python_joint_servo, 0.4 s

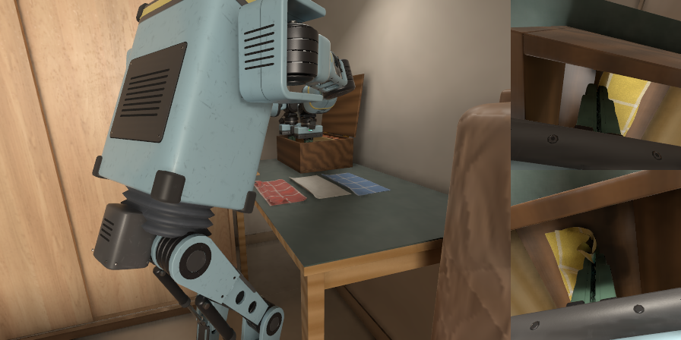R joints 111 -6 -107 47 -81 75 -3, 588 32 842, 0 0 -100, -82 57 0, 3. L joints 103 11 -84 39 79 -83 -97, 668 173 843, 0 0 -100, 82 -57 0, 2. Torso joints 424. Base. Camera -419 -574 1073, 71 66 -24, 67 -74 -6
right.servo_j([1.934, -0.108, -1.876, 0.825, -1.415, 1.305, -0.047])
right.gripper.move(0.003)
left.servo_j([1.793, 0.200, -1.458, 0.685, 1.387, -1.455, -1.692])
left.gripper.move(0.002)
torso.move(0.424)
base.move(0.000, 0.000, 0.000)

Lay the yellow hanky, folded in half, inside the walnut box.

right.servo_j([1.935, -0.110, -1.876, 0.831, -1.416, 1.305, -0.039])
right.gripper.move(0.018)
left.servo_j([1.792, 0.211, -1.457, 0.706, 1.386, -1.456, -1.682])
left.gripper.move(0.012)
